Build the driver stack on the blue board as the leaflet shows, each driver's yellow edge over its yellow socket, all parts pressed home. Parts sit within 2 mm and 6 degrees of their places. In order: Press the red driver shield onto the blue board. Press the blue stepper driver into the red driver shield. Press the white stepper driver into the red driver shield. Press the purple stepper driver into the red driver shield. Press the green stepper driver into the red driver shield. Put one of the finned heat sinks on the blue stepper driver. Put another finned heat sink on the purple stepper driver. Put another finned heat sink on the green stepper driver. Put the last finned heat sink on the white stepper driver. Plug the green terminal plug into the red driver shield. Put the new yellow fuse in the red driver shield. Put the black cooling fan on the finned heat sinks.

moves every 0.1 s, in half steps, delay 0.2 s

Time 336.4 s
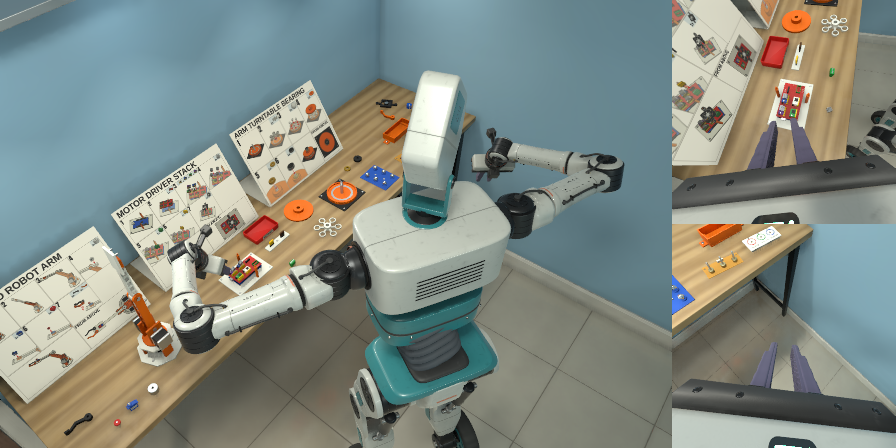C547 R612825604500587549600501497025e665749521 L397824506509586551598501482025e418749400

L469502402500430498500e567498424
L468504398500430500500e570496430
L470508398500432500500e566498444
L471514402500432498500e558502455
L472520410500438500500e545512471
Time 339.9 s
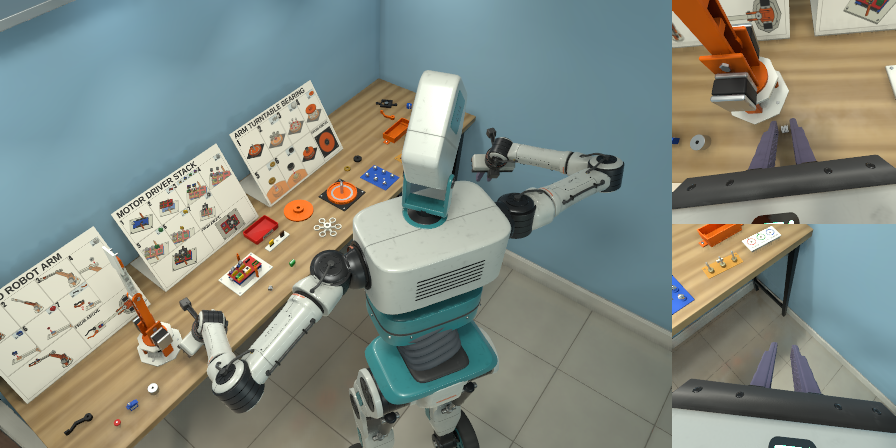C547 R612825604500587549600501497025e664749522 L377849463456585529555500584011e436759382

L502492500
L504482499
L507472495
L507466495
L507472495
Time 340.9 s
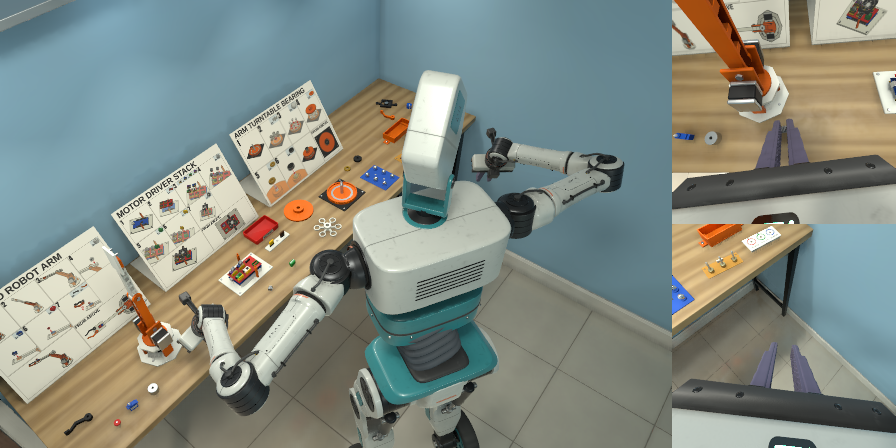C547 R612825604500587549600501497025e664749522 L378840461456585529555500584011e440756378

L500484500
L500466500
L504446511
L512434528e498494500
L527442557500502500500
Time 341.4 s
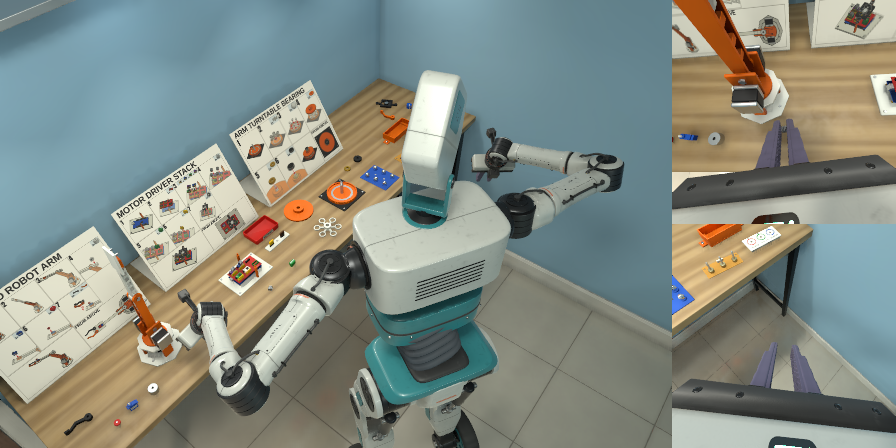C547 R612825604500587549600501497025e664749522 L379835462456585529555500584011e440753378

L539460585500504500500
L546478605500506500500
L548488613500506500500
L550494614500506500500
L550498614500508500500
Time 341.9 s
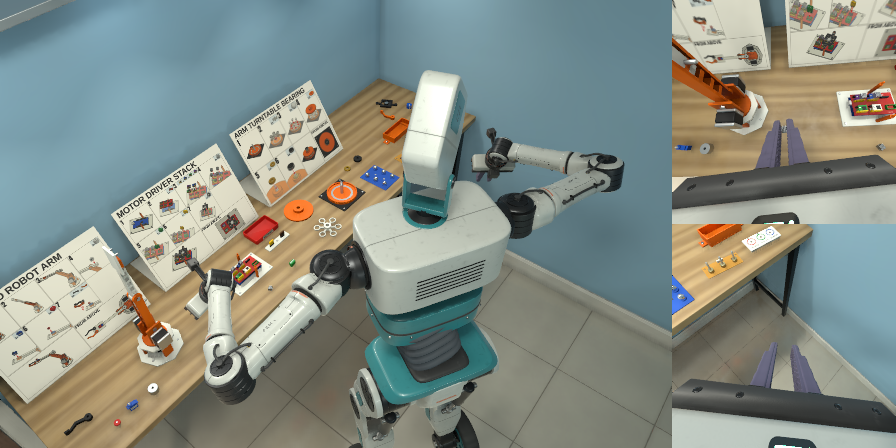C547 R612825604500587549600501497025e664749522 L388824482457585530557500582011e426753390

L551502612500508500500
L549506607500506498500
L547522595502506498500
L540536579
L525540549
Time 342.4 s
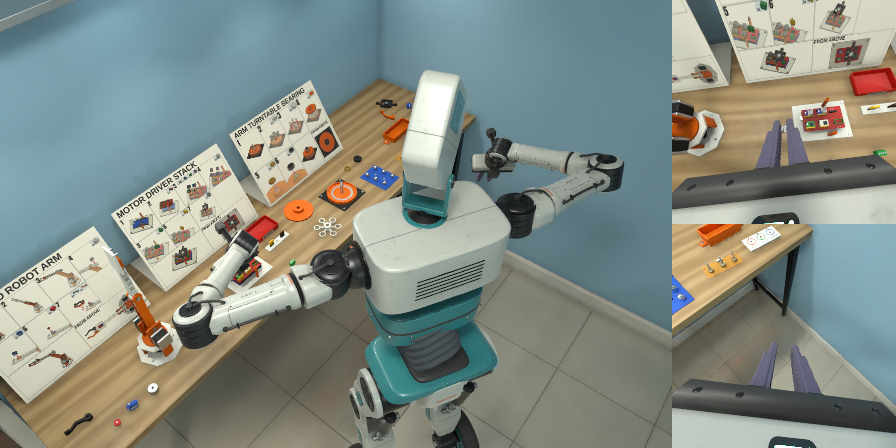C547 R612825604500587549600501497025e664749522 L401824513459585532562500578011e408747423

L511540522500502500500
L503532505
L500522500e496498510
L500514498e499496506
L500508500
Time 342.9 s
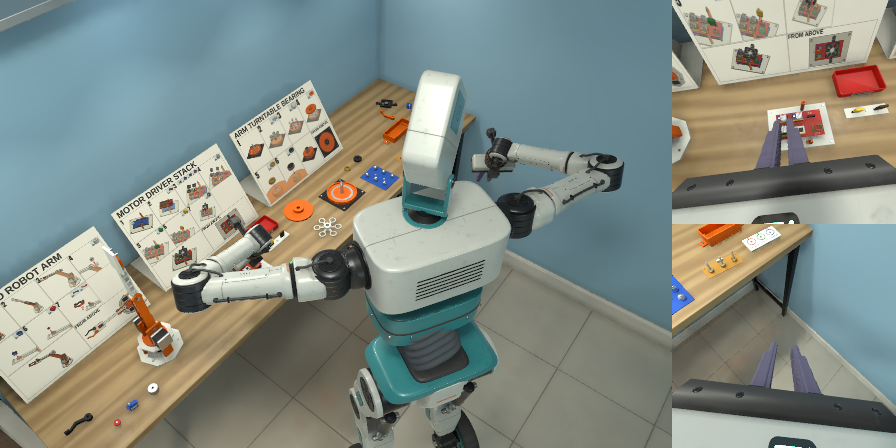C547 R612825604500587549600501497025e664749522 L406834522460585533563500577011e406747435

L500506498
hold
L500502500
hold
hold
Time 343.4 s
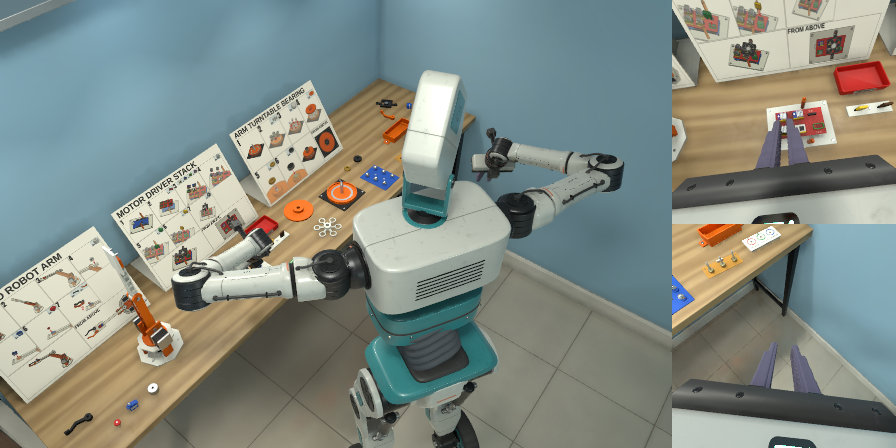C547 R612825604500587549600501497025e664749522 L406836521460585533563500577011e406747435

hold
L500502500
L498506500
L498510500
L500510500
L500508500
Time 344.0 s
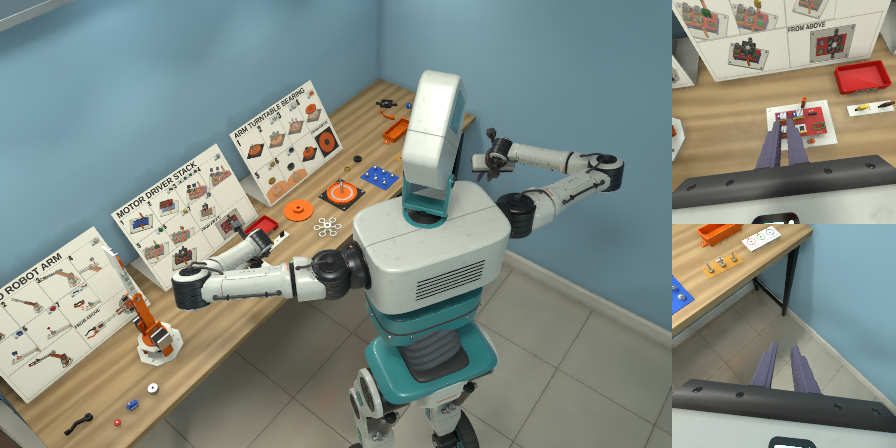C547 R612825604500587549600501497025e664749522 L406837521460585533563500577011e406747436

L500508500
L500508500
L500510500
L500510500
hold
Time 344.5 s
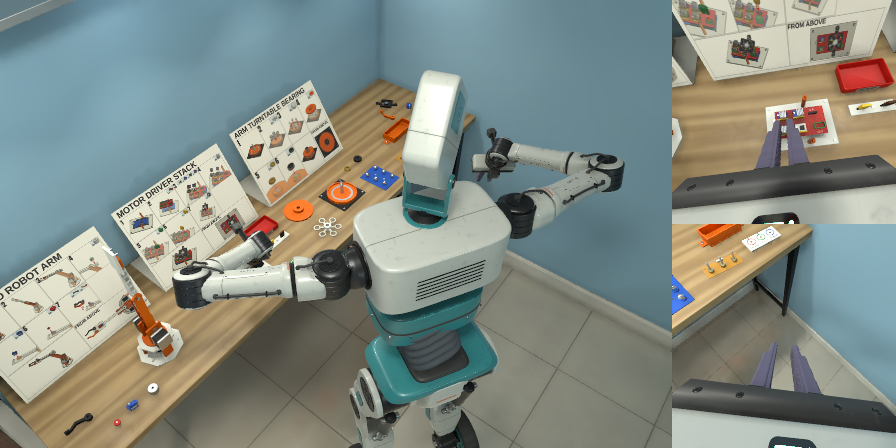C547 R612825604500587549600501497025e664748522 L406839521459585534563500577011e406748437

hold
L500506500
L500502500
L500500500
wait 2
L498502500500500500514
L498504500500500500506
hold
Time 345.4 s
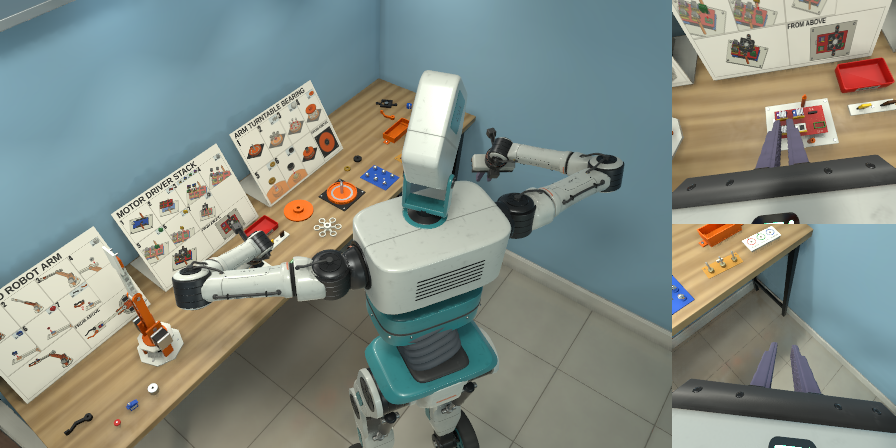C547 R612825604500587549600501497025e664749522 L406839521459585534563500577011e406748436

hold
hold
hold
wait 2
L500482500
L502464500500498500508
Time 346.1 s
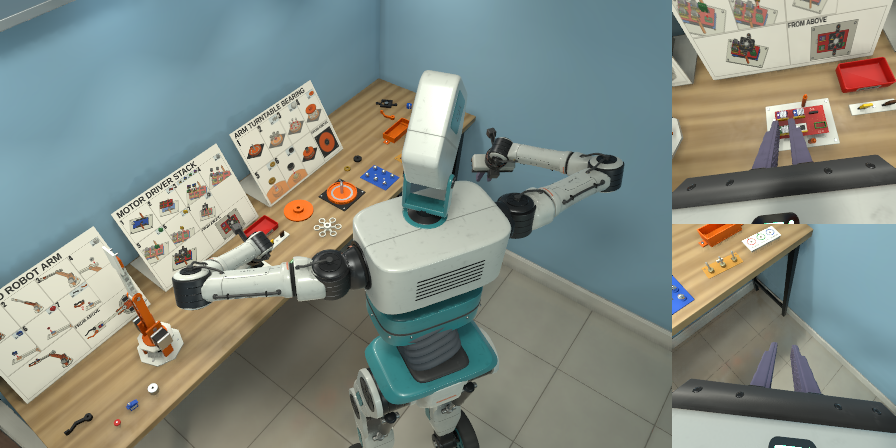C547 R612825604500587549600501497025e664749522 L406839521460585533563500577017e406748436

L513446496500494500500
L530438491500490500500
L562450482498478500500
Re502500500 L592472472498466498500e498482577
L606490471498460500500
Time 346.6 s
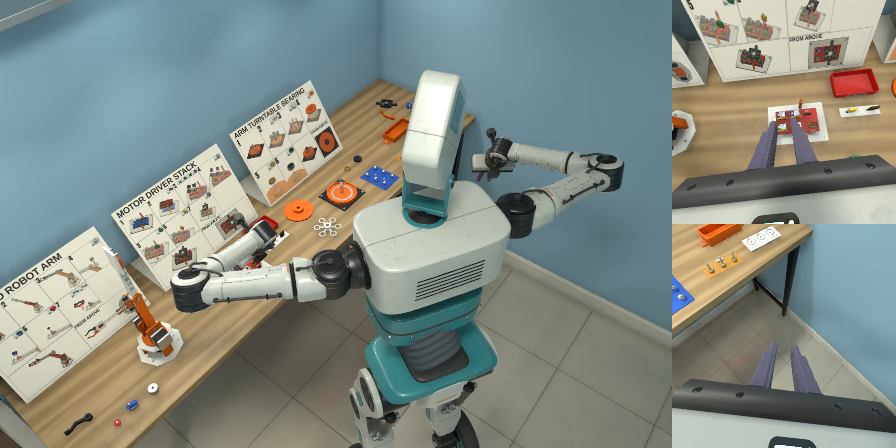C547 R612825604500587549600501497025e664749522 L413826519457585530556499583025e406746436

L606500471498458500500
L592514472498462500500
L568526479500470500500
L532538489500482498500
L501544496498490498500
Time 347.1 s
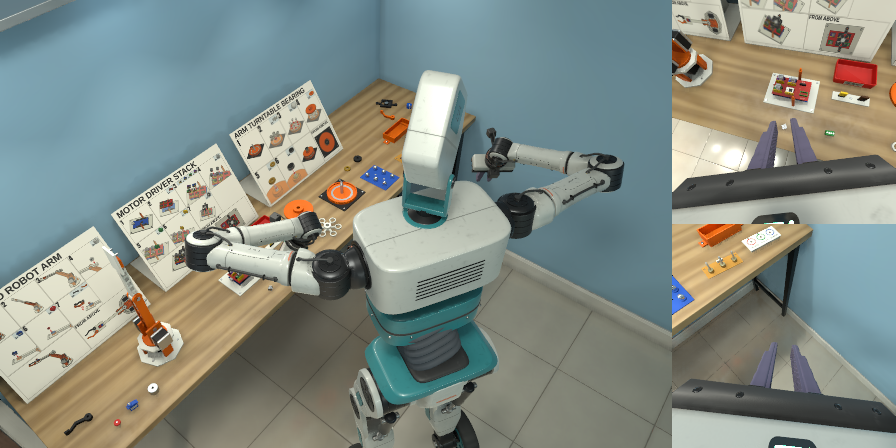C547 R612825604500587549600501497025e664749522 L439828512450586513523499597025e410746466

L488538498e502510502
L488526500500500500500
L492514501
L494510501
hold
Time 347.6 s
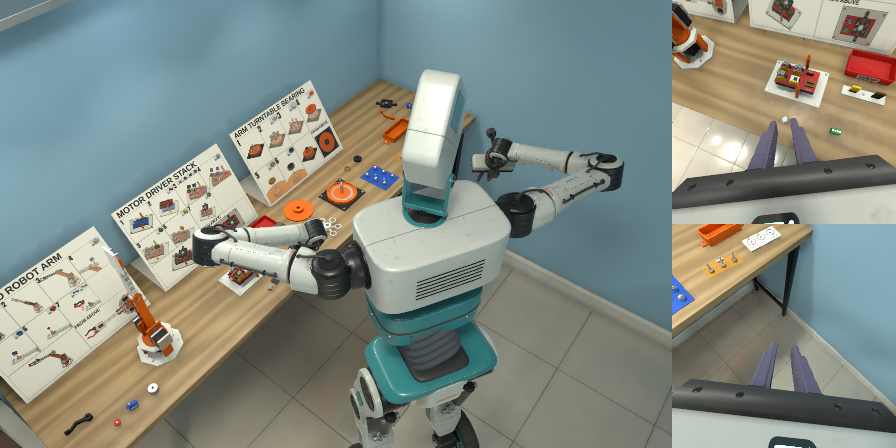C547 R612825604500587549600501497025e664748522 L436836512450586511521500598025e411750468

hold
hold
L494508501
L488520502
L481532503
L481538505
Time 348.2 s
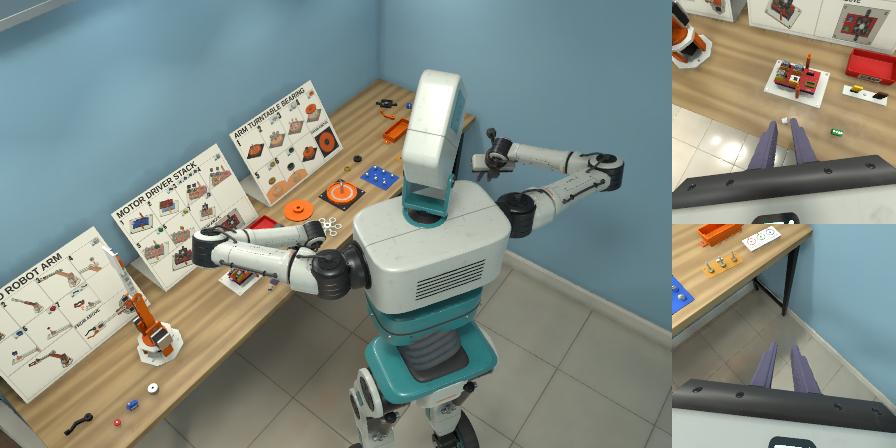C547 R612825604500587549600501497025e664748522 L435837512450586511521500598025e410751467

L481538505
L483532505
L487524504
L489518502
L494512501
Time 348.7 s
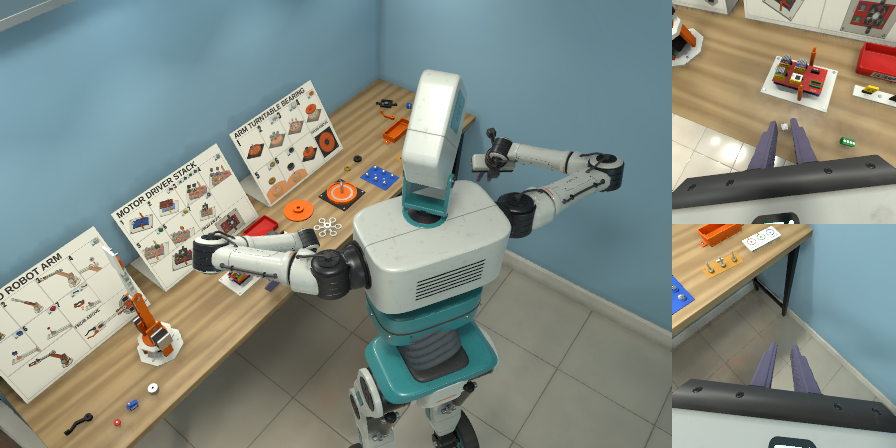C547 R612825604500587549600501497025e664748522 L430847513450586511521500598025e410754466

L496506501
hold
hold
L500500500500500500475
hold
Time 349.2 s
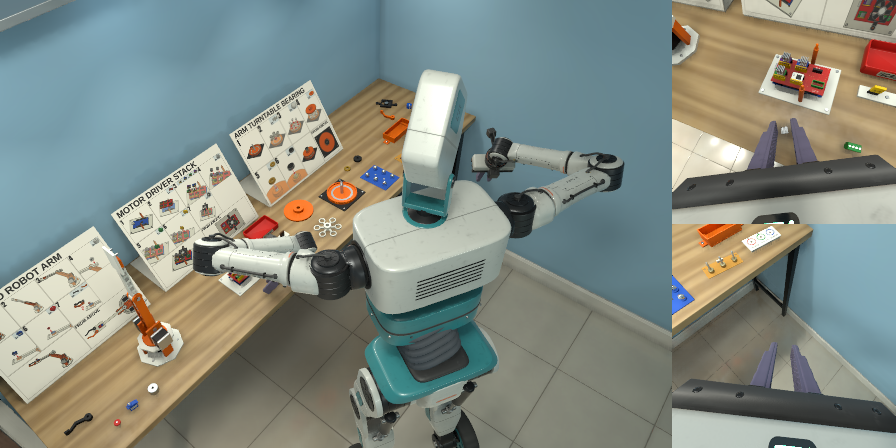C547 R612825604500587549600501497025e664748522 L429849513450586511521500598025e410755466

hold
hold
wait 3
L500492502
L500482502e498486500
L502472500
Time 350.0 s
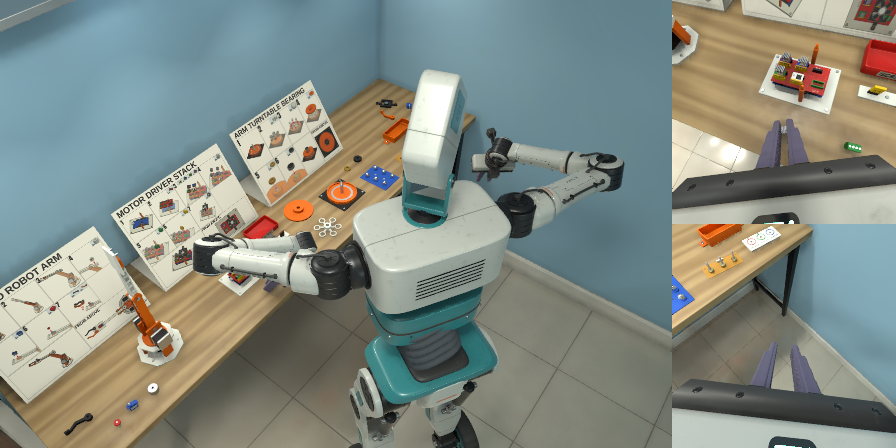C547 R612825604500587549600501497025e664748522 L429848514450586511521500598011e410755466

L502466500
L500468498
L500478500
L500490498
L500496500
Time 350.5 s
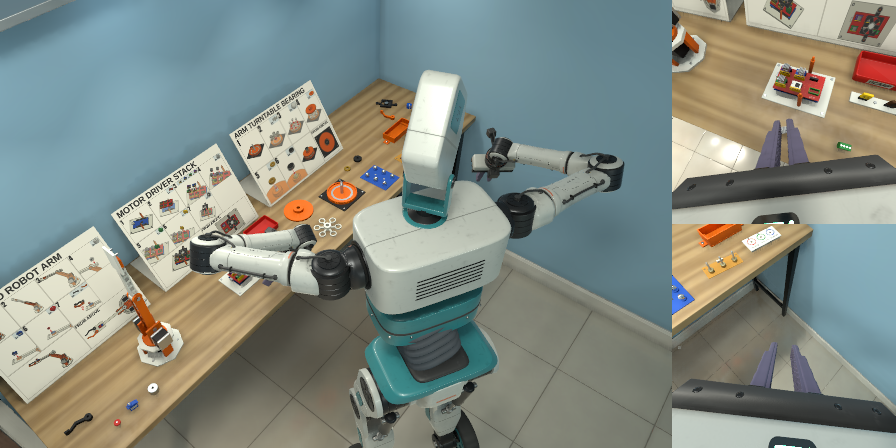C547 R612825604500587549600501497025e664748522 L429841514450586511521500598011e409751464

hold
hold
L500482500
L498462500
L491444505500506500500
L479434515500514500500
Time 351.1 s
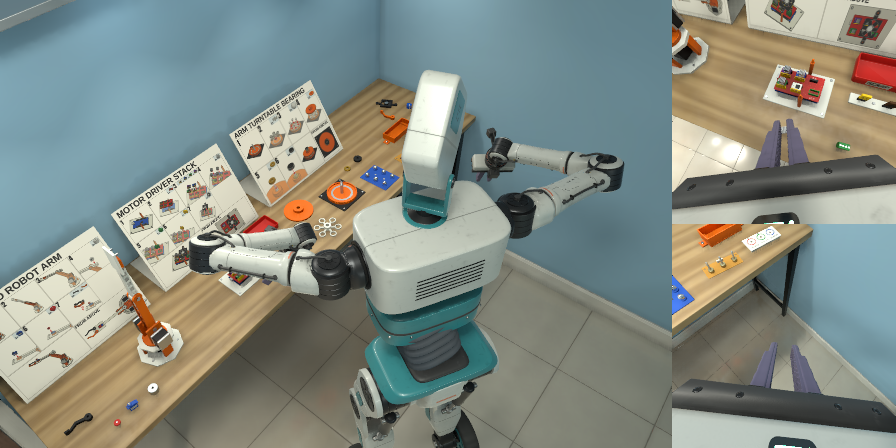C547 R612825604500587549600501497025e664748522 L429837514450586511521500598011e409749462

L456448533500532500500e490468440
L433472550500548500500
L427494553500552500500
L438510547500546500500
L461528530502530500500
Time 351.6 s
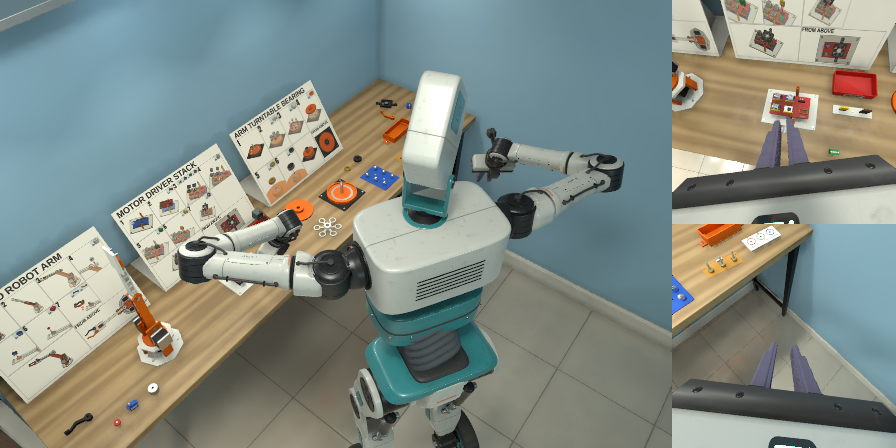C547 R612825604500587549600501497025e665749522 L418825522455586524547500588011e406744445

L481542515502514500500
L495540505
L500530502500502502500
L500520502
L500512502
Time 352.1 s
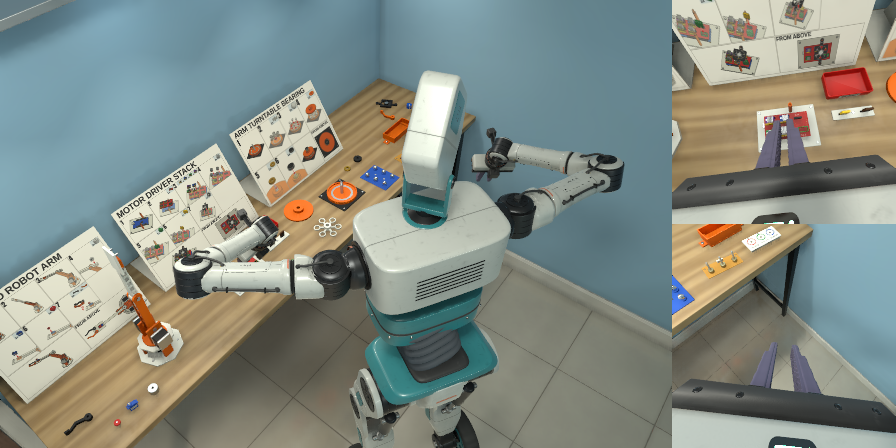C547 R612825604500587549600501497025e665749522 L411834527460586532563500578011e406746443

L500508502
hold
L500502500
hold
hold
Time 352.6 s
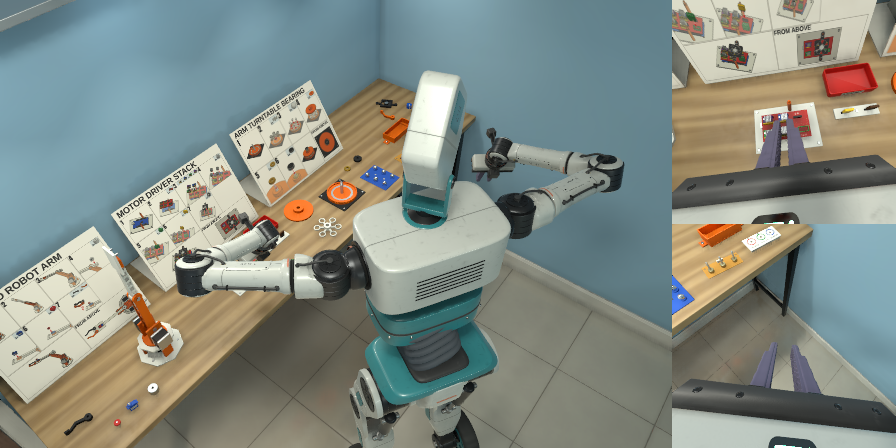C547 R612825604500587549600501497025e665749522 L410836528460586532563500578011e406747445

L502502502
L502504502
L502504502
L502506500
L502506500
L502506500
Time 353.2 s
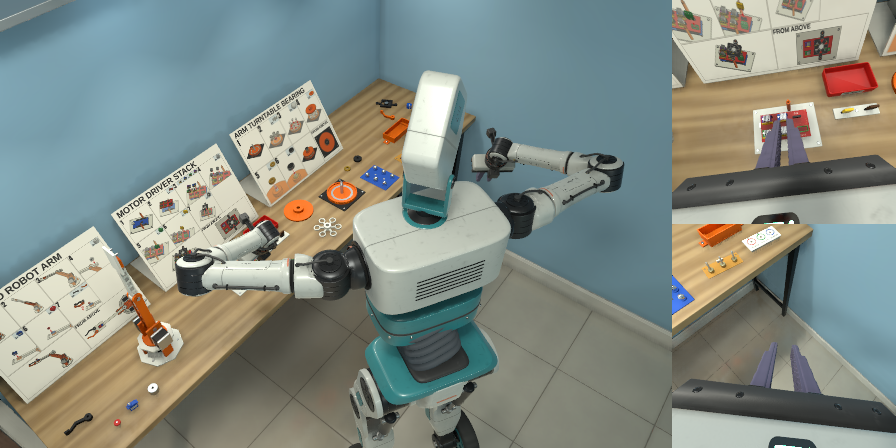C547 R612825604500587549600501497025e665749522 L411837528460586532563500578011e406747446

L502508500
L500508500
L500508500
L500510500500502498500
hold
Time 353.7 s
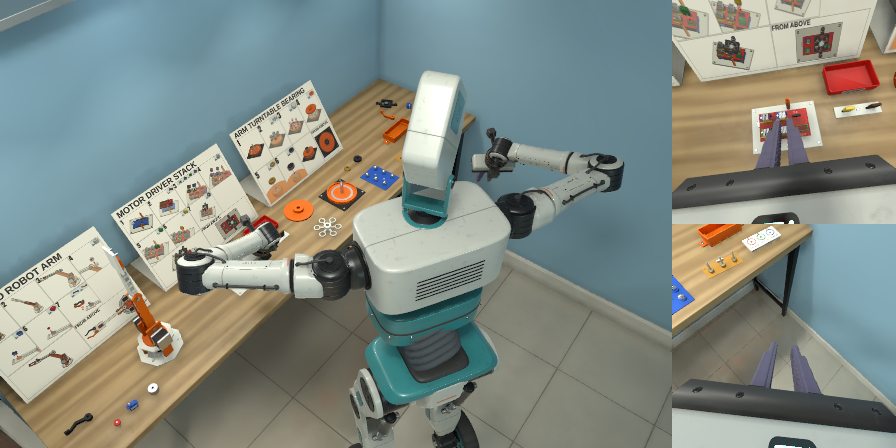C547 R612825604500587549600501497025e664749522 L411839528460586532563500578011e406748446

hold
L500504500
L500502500
L502500500
L502500500500500500500
hold
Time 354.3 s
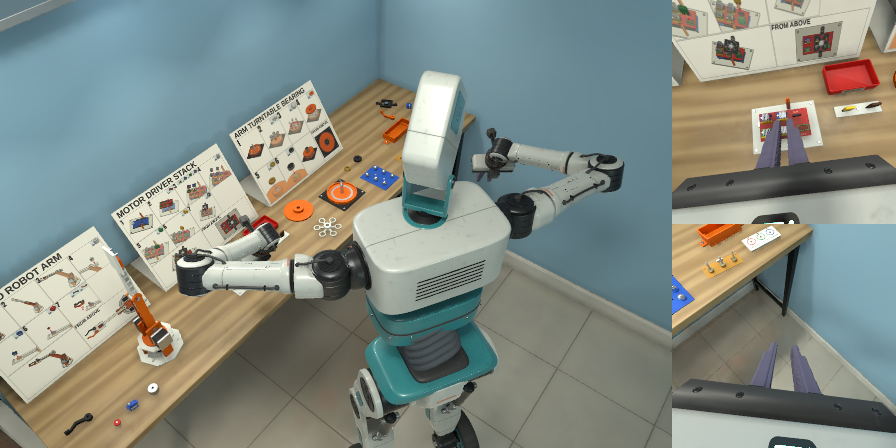C547 R612825604500587549600501497025e665749522 L411839528461586533564500577011e406748445

hold
L502500500500500500514
L500502500500500500506
hold
hold
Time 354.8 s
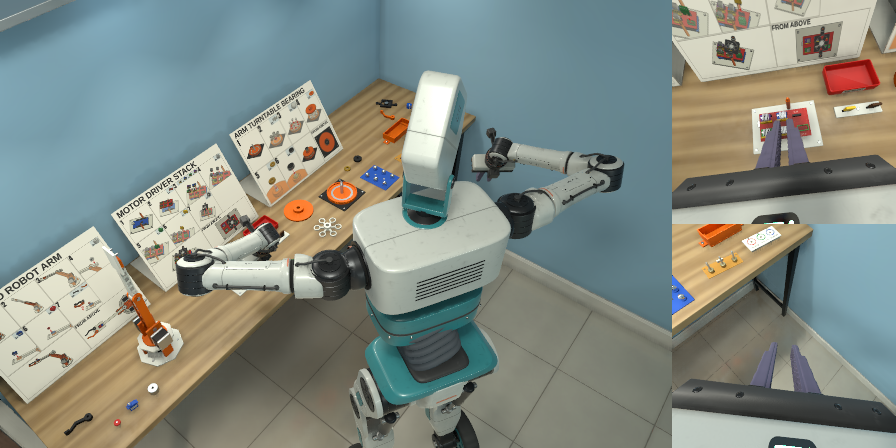C547 R612825604500587549600501497025e665749522 L411839528460586533563500577021e406748446

hold
hold
hold
hold
L502482500e498490498
L504464503500504500507e498486488
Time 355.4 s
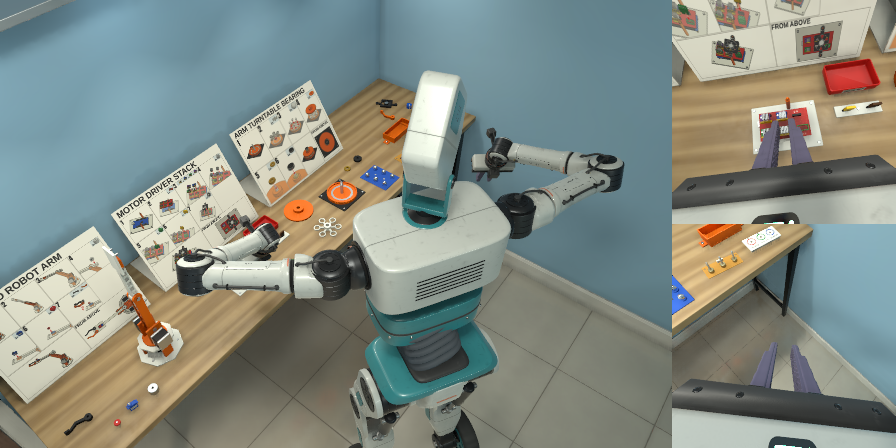C547 R612825604500587549600501497025e665749522 L411839528460586533563500577017e406748446

L513446504500520500500e500484465
L526440504500538500500
L538456504500554500500
L546480503500568500500
L548490504500572500500
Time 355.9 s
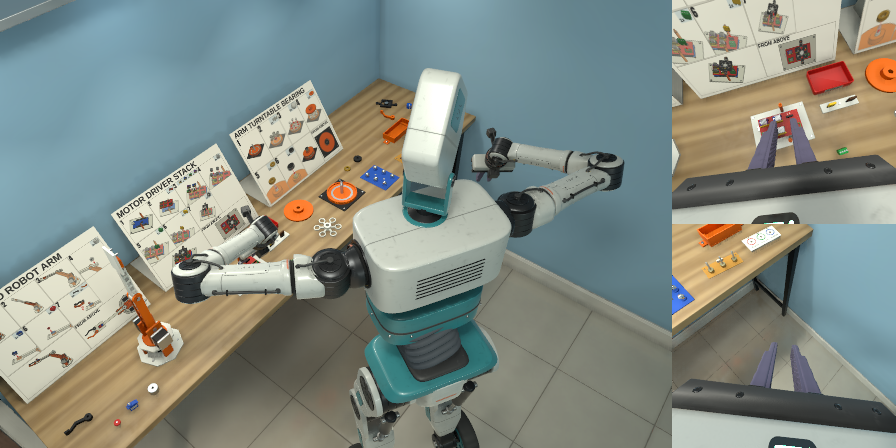C547 R612825604500587549600501497025e664748522 L417827529470586542581500558024e406745435

L548494502500572500500
L549496500500570500500
L547496499500568498500
L545498499500566498500
L543502499500566500500
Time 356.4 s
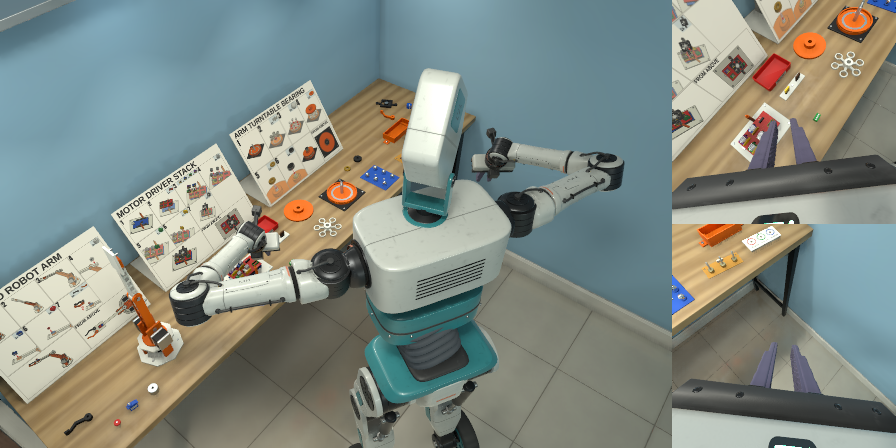C547 R612825604500587549600501497025e664748522 L430825529503586551600500496024e408746424

L545508499500562500500
L544514501500556500500
L538524506500542500500
L529532511500524500500
L518532511500510500500
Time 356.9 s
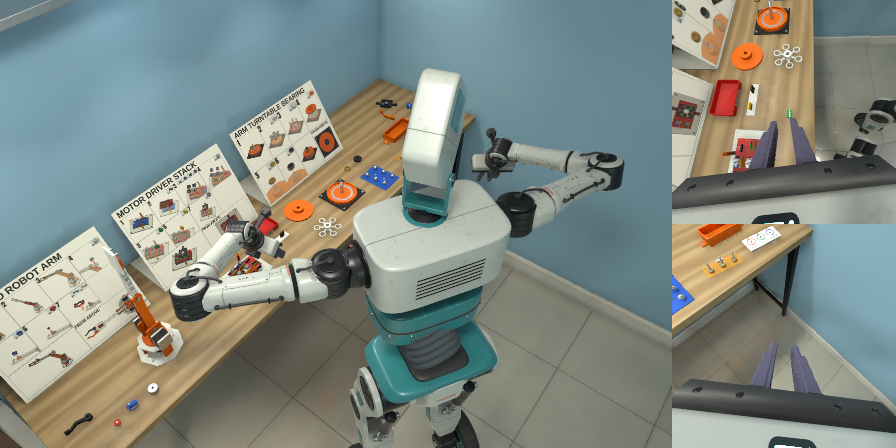C547 R612825604500587549600501497025e664748522 L441828529528586543584500446024e407746430

L511526510500504500500
L505518509
L503510505
L502504502
hold
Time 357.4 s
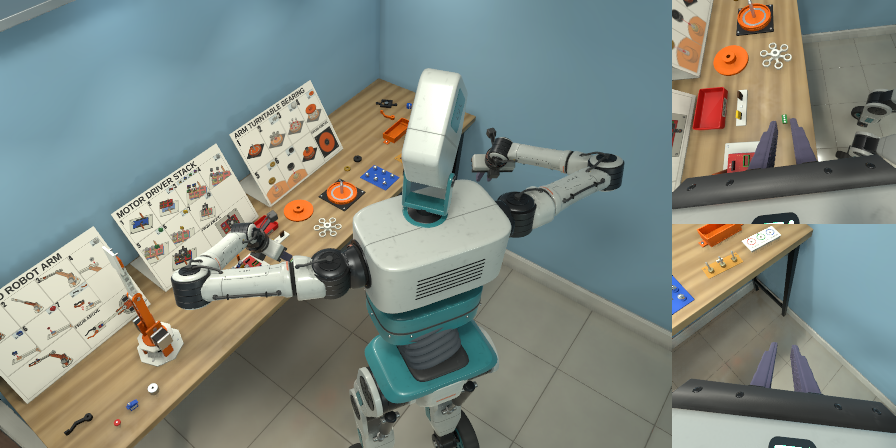C547 R612825604500587549600501497025e664748522 L444834531530586542581499442024e406747436

L500500500
hold
L500500500
L503510505
L507522509
L510532516
L511538518
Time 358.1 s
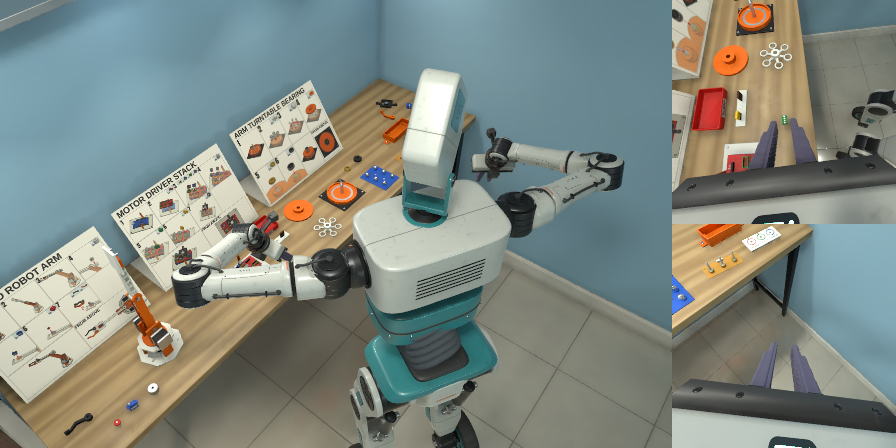C547 R612825604500587549600501497025e664748522 L445836532530586542581500442024e406747439

L514536516e500504538
L512532514
L508522511
L505516507
L503512505
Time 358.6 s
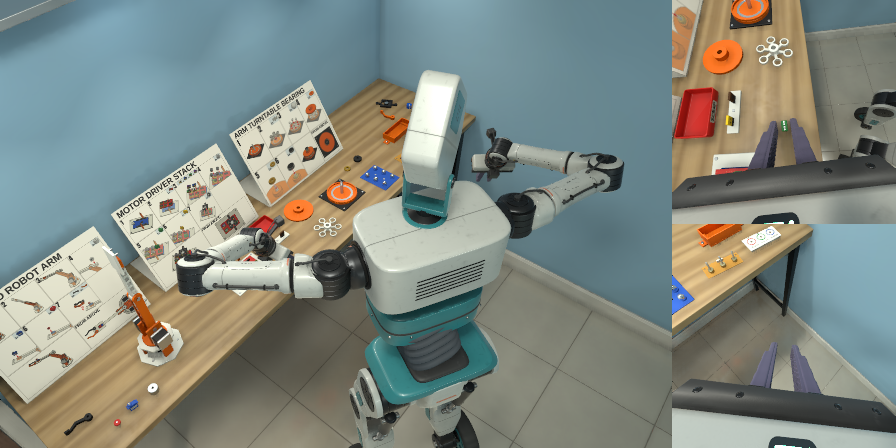C547 R612825604500587549600501497025e664749522 L448845536530586541581499442024e406749448

L502508502
hold
hold
L500500500500502500476
hold
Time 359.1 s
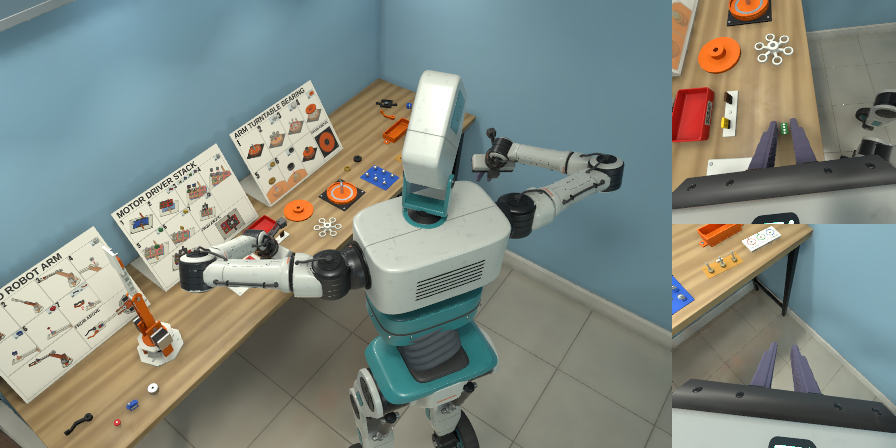C547 R612825604500587549600501497025e664748522 L449847537530586542582499442024e406749449

hold
hold
hold
hold
L500498500
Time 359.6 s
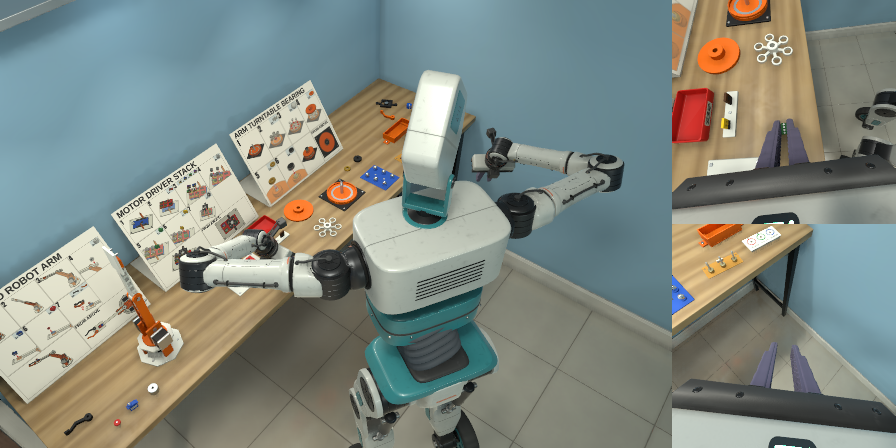C547 R612825604500587549600501497025e664748522 L449847537530586541581499441011e406749449

L500492500
L500482502
L500472502
L500466502
L500470500
L502478502
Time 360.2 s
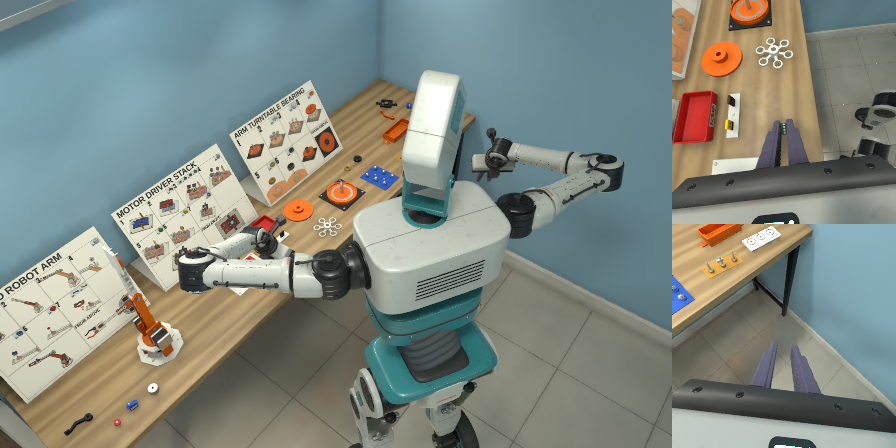C547 R612825604500587549600501497025e664748522 L449843537530586541581499441011e406748447

L502490500
hold
hold
hold
hold
hold
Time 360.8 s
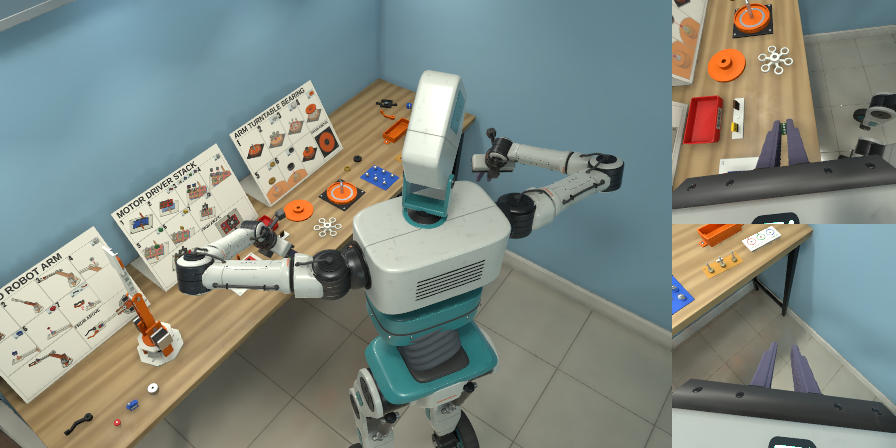C547 R612825604500587549600501497025e664748522 L449839537531586541581499441011e406747446

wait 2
L500482500
L496460499
L484444497
L465440492500502500500
L429456486500506500500
L397478483500506500500
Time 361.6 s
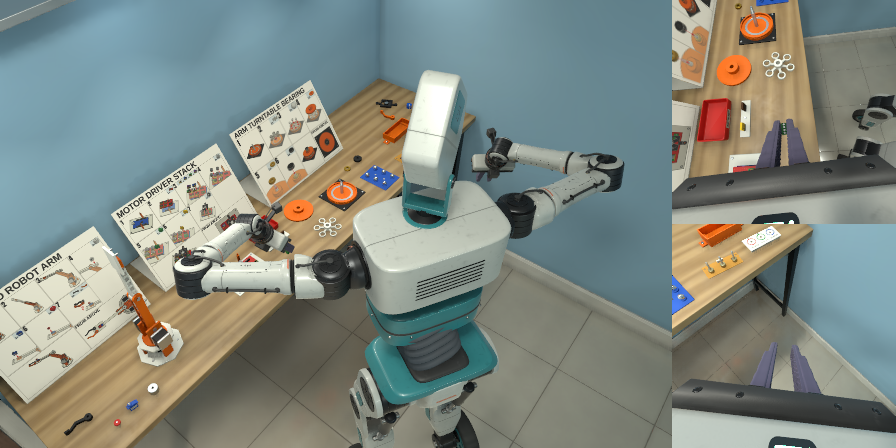C547 R612825604500587549600501497025e664748522 L445828537530586541581500441011e406745440

L393500485500506500500
L407518487500506500500e500502498
L438536492e498502512
L472548497500502502500e497506518
L491542503e497506518
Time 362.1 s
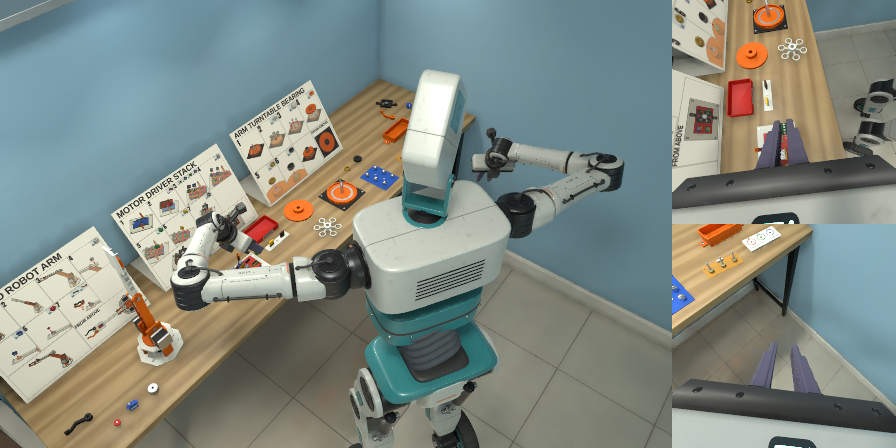C547 R612825604500587549600501497025e664748522 L421829533533585540578499437011e406746436

L496528501
L498518502
L500512502
L499506504
L500504502
